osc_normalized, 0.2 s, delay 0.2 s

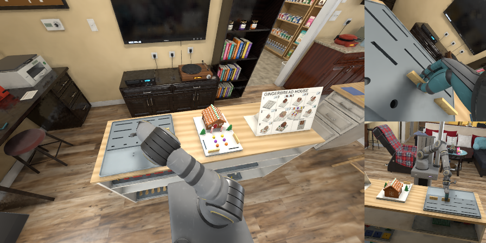R 536 285 882, 4 0 -100, 100 1 4, 7, tips 13 28 104, 20 48 105, 6 45 105. Base. Camera 16 146 1554, 64 -11 -76, -17 -98 0

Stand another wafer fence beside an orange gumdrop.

[0.004, -0.002, 0.074, 0.000, 0.000, 0.000, 0.99, 0.006, 0.049, -0.010, 0.001, 0.008, -0.005, 0.006, -0.028, -0.009, 0.000, 0.000, 0.000]
